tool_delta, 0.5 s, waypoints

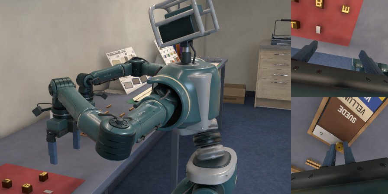R -263 518 1418, 0 100 0, 45 0 -89, 20. L -251 442 959, 0 100 0, 38 0 93, 109. Base. Camera 557, 0 26 97, 100 0 0

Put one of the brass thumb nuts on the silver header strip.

R500500505500500500489 L500500500 B500500500
